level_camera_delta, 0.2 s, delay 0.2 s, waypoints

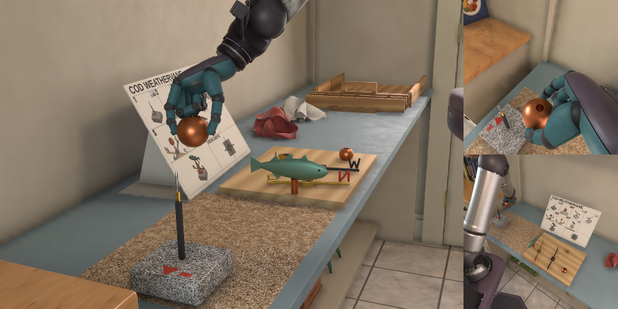R -74 214 906, -8 86 -50, -98 0 17, 31, tips 16 14 124, 15 76 125, 6 45 63, -10 42 56, -22 41 51. Base. Camera 1257, -1 28 96, 100 3 0

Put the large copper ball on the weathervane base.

R484501463501500500486t501521497i502479496m500500500r500500500l500499500 B500500500
